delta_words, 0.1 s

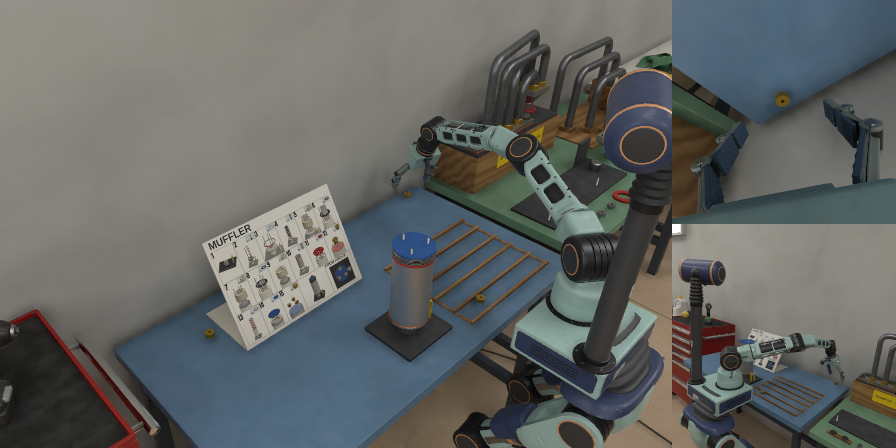R 257 1071 1823, -17 90 39, -92 0 -40, 114. Base. Camera 1144, 0 57 82, 100 0 0

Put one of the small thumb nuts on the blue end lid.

R left 2 down 32 away 3 close 40
